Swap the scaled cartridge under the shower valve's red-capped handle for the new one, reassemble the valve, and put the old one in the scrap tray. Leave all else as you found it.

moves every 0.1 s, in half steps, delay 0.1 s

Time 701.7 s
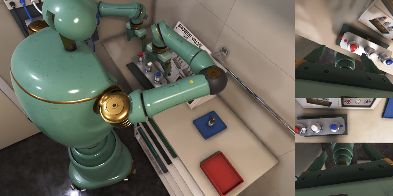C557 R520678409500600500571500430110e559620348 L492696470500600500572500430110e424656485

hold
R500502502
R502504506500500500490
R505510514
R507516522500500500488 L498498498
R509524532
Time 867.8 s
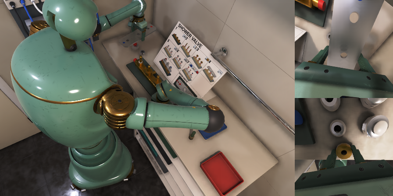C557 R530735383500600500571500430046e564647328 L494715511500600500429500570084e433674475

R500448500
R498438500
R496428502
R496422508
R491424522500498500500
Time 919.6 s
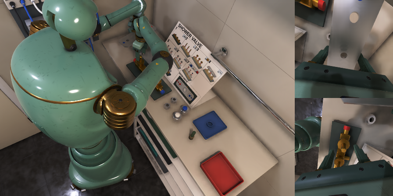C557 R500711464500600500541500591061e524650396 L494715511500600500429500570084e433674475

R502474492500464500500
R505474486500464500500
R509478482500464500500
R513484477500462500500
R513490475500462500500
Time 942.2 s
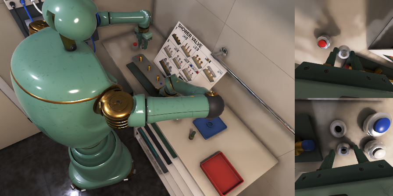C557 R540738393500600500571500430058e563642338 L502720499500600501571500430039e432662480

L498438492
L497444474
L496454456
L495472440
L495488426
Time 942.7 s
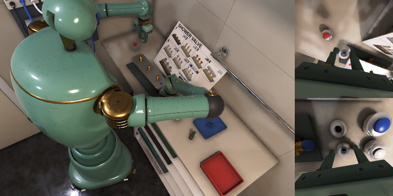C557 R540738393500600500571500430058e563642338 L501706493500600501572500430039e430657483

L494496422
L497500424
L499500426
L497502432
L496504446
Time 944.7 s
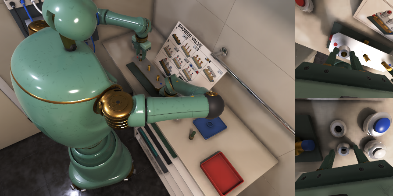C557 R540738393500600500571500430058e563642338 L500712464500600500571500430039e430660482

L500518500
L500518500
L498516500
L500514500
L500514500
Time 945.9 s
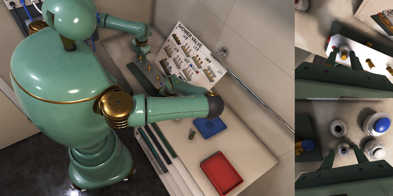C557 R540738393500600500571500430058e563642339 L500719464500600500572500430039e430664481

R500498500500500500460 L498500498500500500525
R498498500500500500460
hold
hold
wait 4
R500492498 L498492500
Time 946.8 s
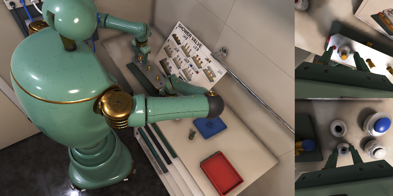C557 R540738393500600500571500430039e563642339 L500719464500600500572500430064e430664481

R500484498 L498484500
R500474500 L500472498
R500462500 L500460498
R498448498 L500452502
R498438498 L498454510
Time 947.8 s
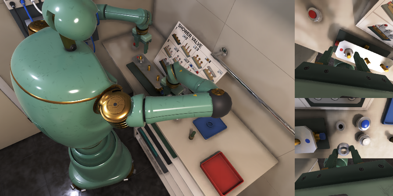C557 R540714394500600500571500430039e563627332 L500707478500600500572500430064e429657484

R481450531 L498508588
R472466547 L492516578
R465484562 L487524567
R463494566 L480532555
R463498566 L476536543
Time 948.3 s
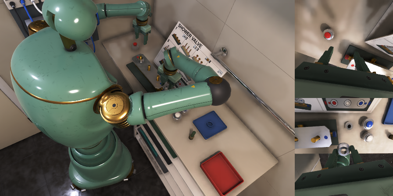C557 R533704406500600499571499430039e560623347 L498711499499600499572500430064e428659483

R465500564 L472540539
R465502564 L470542539
R465500568 L470540535
R465498568 L475536529
R463498566 L481534519
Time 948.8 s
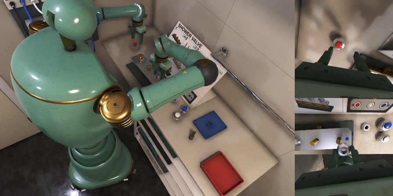C557 R525704422500600499571499430039e554625362 L492721509500600500571500430064e424663483

R463498566 L484530511
R465498560 L490528504
R466498554 L492528500
R474500541 L494528496
R479506529 L494530494
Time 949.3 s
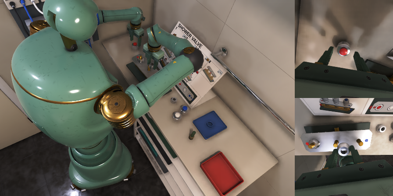C557 R515705441500600499571500430039e543627380 L489730513500600501571500430064e424667482

R485512517 L496532492
R490516506 L496530492
R496514502 L496524492
R498508500 L498510498
R500504500 L500500502
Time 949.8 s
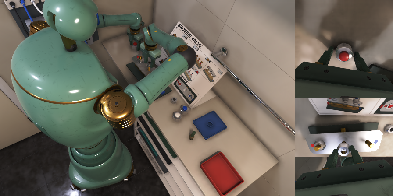C557 R512709445500600500571500430039e541631383 L488737512500600500572500430064e424670480

hold
hold
hold
hold
hold
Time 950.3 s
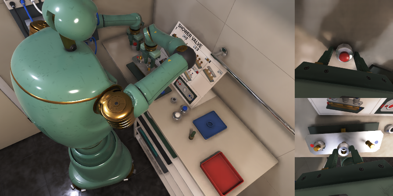C557 R513709445500600500571500430039e541631382 L488738512500600500572500430064e424670480

hold
hold
L500500500
hold
hold
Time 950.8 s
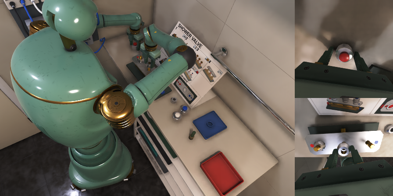C557 R513709445500600500571500430039e541631382 L488738512500600500572500430064e425670480

hold
hold
hold
hold
hold
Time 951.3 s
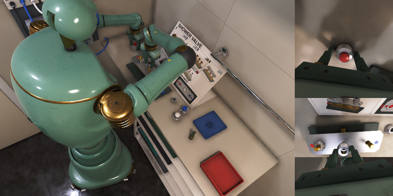C557 R513709445500600500571500430039e541631382 L488738512500600500572500430064e425670480

hold
R498504498
R498508498
R500508498
R500510500
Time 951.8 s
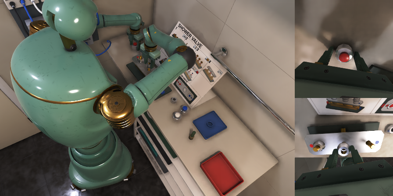C557 R512711444500600500571500430039e541632383 L488738512500600500572500430064e425670480

R500512500
R500512498
R500514498
R498516500
R498516500
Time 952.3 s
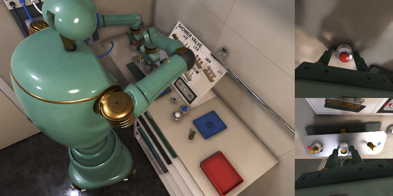C557 R513714444500600500571500430039e541634383 L488738512500600500572500430064e425670480

R500516498
R500516498
R498514498
R498510500
R500506500
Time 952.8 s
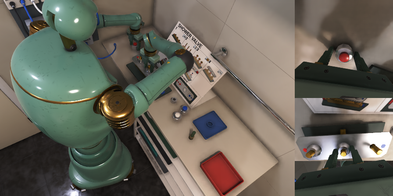C557 R512719444500600500571500430039e541637384 L488738512500600500572500430064e425670480

R500504498
hold
hold
hold
hold
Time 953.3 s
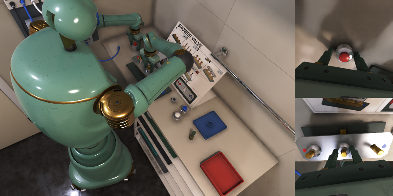C557 R512719444500600500571500430039e541637384 L488738512500600500572500430064e425670480

hold
hold
hold
hold
hold
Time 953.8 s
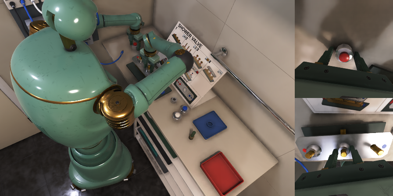C557 R512719444500600500571500430039e541637384 L488738512500600500572500430064e425670480

hold
R500502498500500500517
hold
hold
hold
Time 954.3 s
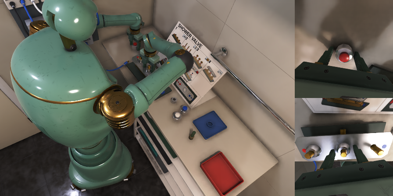C557 R512719444500600500571500430056e541637384 L489738512500600500572500430064e425670480

hold
hold
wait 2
R500492500
R500484500
R498474500
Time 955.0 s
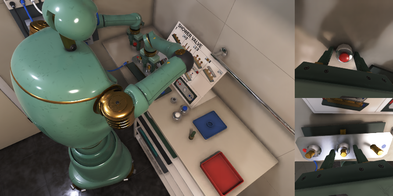C557 R512718444500600500571500430056e541636383 L488738512500600500572500430064e425670480

R498462500
R500454498
R506452494
R519464479
R536478462
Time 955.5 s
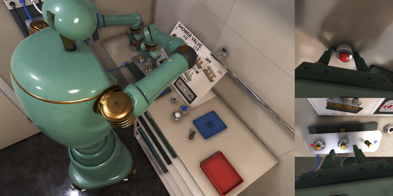C557 R514707443501600500571500430056e543629380 L488738512500600500572500430064e425670480

R548492448
R555500439
R559500435
R561500433
R559502435
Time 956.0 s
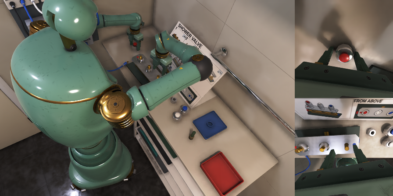C557 R530706426500600501571500430056e554626363 L488738512500600500572500430064e425670480

R557504437
R559502437
R559502437
R553510443
R546520452
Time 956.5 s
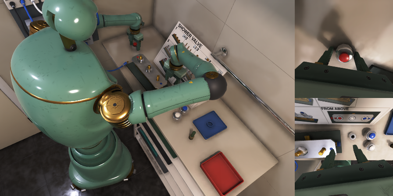C557 R546708409500600501571500430056e561626344 L489738512500600500572500430064e425670480

R531538467
R519554479
R510562492
R502560498
R498554500
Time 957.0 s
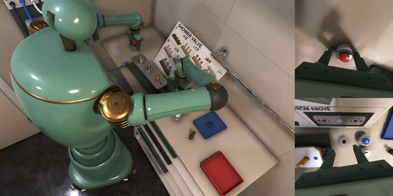C557 R551722404500600500571500430056e563633341 L489738512500600500572500430064e425670480

R498546498
R500536498
R500528498
R498524500
R498524500
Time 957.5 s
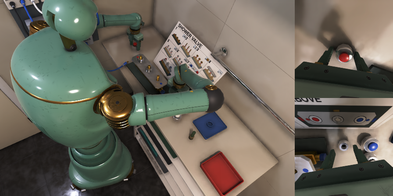C557 R551732404500600500571500430056e562639343 L489738512500600500572500430064e425670480

R498524498
R498522498
R498520498
R500516500
hold
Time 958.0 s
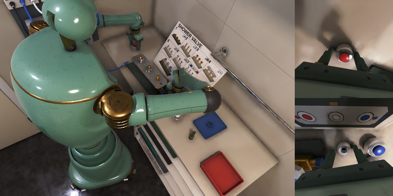C557 R551738404500600500571500430056e562643345 L488738512500600500572500430064e425670480

hold
hold
R500500500500500500460
R500500500500500500460
R498498498500500500460
R498498498
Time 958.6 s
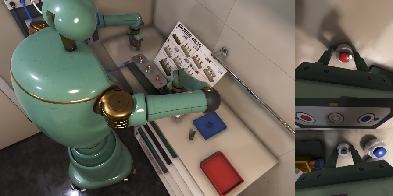C557 R551739404500600500571500430039e562643345 L488738512500600500572500430064e425670480

hold
hold
R500492500
R500484500
R500472498
R500460498
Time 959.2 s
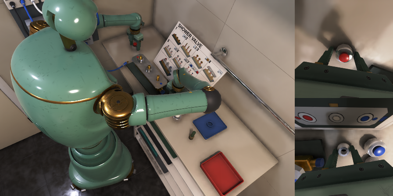C557 R551736404500600500571500430039e562641344 L489738512500600500572500430064e425670480

R498448498
R498438498
R498434498
R498436500
R498436502
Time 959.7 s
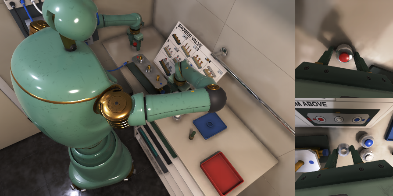C557 R550721404500600500571500430039e563632340 L488738512500600500572500430064e425670480

R496436504
R485442513
R469452525
R456470538
R446486547
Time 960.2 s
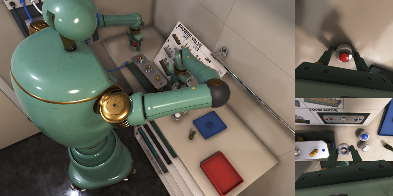C557 R546705408501600500571500430039e561624344 L489738512500600500572500430064e425670480

R442496551
R440500551
R446500547
R454500542
R463504530
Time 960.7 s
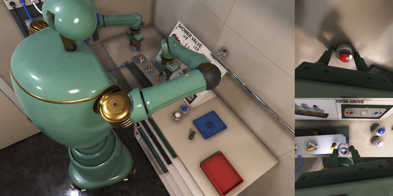C557 R530705422500600499571499430039e555625360 L488738512500600500572500430064e425670480

R475508519
R485512513
R492516506
R496514502
R498510500
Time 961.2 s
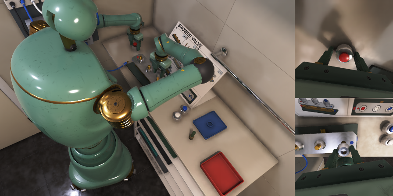C557 R525708426500600500571500430039e554628365 L488738512500600500572500430064e425670480

R498506498
hold
hold
hold
R500500500
R502504500
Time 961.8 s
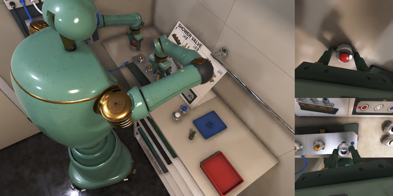C557 R525710426500600500571500430039e554628365 L488738512500600500572500430064e425670480

R502506500
R502506498
R500506498
R498508498
R500508500
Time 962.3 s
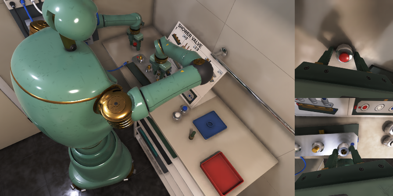C557 R526711426500600500571500430039e554629365 L488738512500600500572500430064e425670480

R500508500
hold
hold
hold
R500502500
R500508500
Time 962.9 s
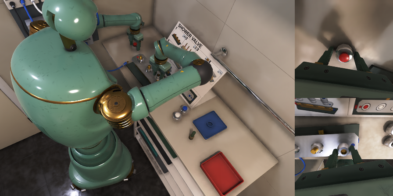C557 R526713426500600500571500430039e554631366 L488738512500600500572500430064e425670480

R500512498
R500514498
R498514498
R498514498
R500512498
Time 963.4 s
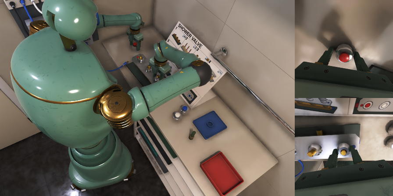C557 R526717426500600500571500430039e554633366 L488738512500600500572500430064e425670480

R500510500
R498508500
R498506498
R500504498
hold
hold
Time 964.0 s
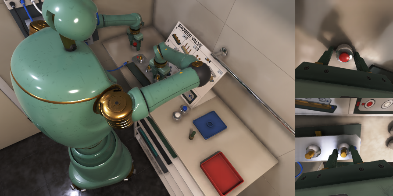C557 R526719426500600500571500430039e554634367 L488738512500600500572500430064e425670480

R500502498
R500500498500500500525
hold
hold
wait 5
R500494500
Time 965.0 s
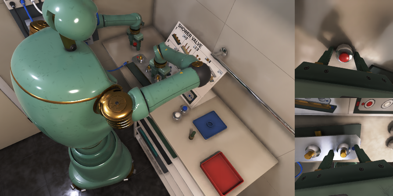C557 R526719426500600500571500430064e554634366 L488738512500600500572500430064e425670480

R500486500
R498472500
R498460500
R500454498
R502454492
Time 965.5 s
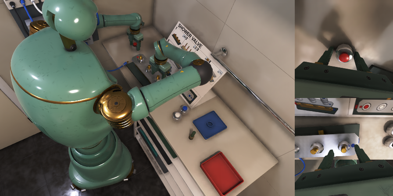C557 R526711426500600500571500430064e554629365 L488738512500600500572500430064e425670480

R511468475
R522486453
R531498437
R539502428
R541504426
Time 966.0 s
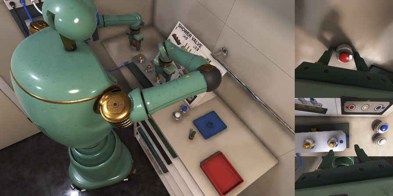C557 R533707413500600500571500430064e559625351 L489738512500600500572500430064e425670480

R541506424
R541506424
R539506426
R539506426
R539506426
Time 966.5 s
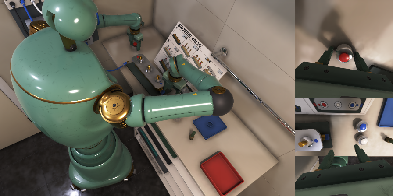C557 R544709392500600501571500430064e563626328 L488738512500600500572500430064e425670480

R537512430
R533522436
R526536451e496534450
R519546467
R511552481
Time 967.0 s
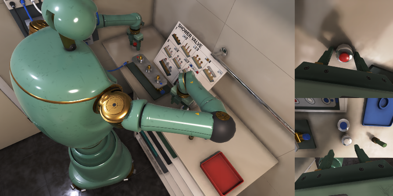C557 R551715378500600500571500430064e562631313 L489738512500600500572500430064e425670480

R506552492
R504544496
R502534496
R500528498
R498524502
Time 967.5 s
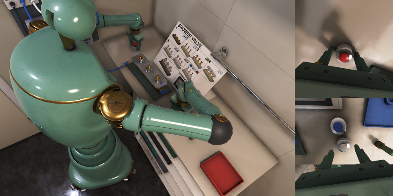C557 R553729375500600500571500430064e562638314 L489738512500600500572500430064e425670480

R498524502
R498524500
R498524500e502522502
R498522500
R498518498
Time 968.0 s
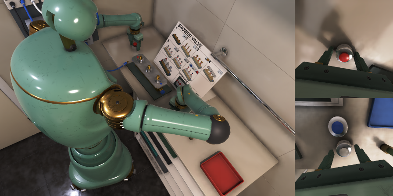C557 R552735376500600500571500430064e563641315 L488738512500600500571500430064e425670480

R500512500
R498508500
hold
hold
hold
R502498500500500500492
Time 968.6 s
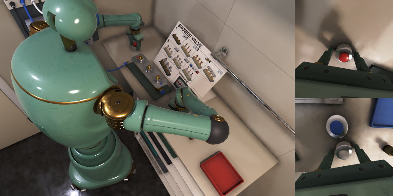C557 R552738376500600500571500430064e563643316 L489738512500600500572500430064e424671481

R504498502500500500460
R502498502500500500460
R500500500500500500490
R498500500500500500490
R498500500500500500490
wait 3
R500492500
R500484498
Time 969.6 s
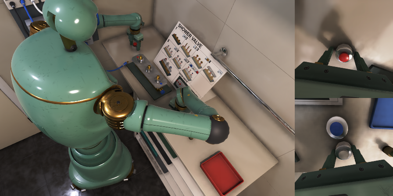C557 R553737376500600500571500430047e563643316 L489738512500600500572500430064e424671481

R498470500
R496456500
R498442500
R500436500
R500434502
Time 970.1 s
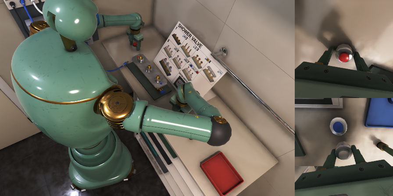C557 R553728376500600500571500430047e562639313 L489738512500600500572500430064e424671481

R498434502
R494434504
R491438512
R483446529
R472458545
